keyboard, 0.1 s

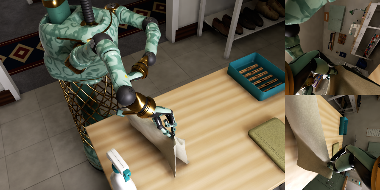R 47 665 444, 34 76 -56, 73 16 67, 0, tips 14 38 103, 13 51 105, 6 38 53. L -111 668 596, -17 60 -78, 62 68 39, 0, tips 9 -35 105, 14 -44 106, 5 -38 53. Camera 1626, -4 73 68, 100 6 0

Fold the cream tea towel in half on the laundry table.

R> a4 r5 s2 k1 L> a6 r5 s5 j2
